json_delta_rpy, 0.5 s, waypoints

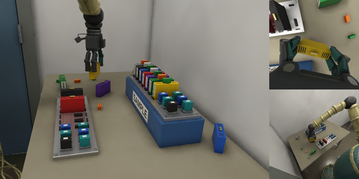R 625 96 136, 0 0 -100, 39 92 0, 89. Base. Camera 542 -950 435, 24 90 -37, 97 -24 5

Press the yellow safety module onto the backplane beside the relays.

{"arm": {"position": {"x": -36.0, "y": -118.1, "z": 13.2}, "rotation": {"roll": 0.0, "pitch": 0.3, "yaw": 37.1}, "grip": 0.71}, "base": {"forward": 0.0, "left": 0.1, "turn_left": 0.0}}
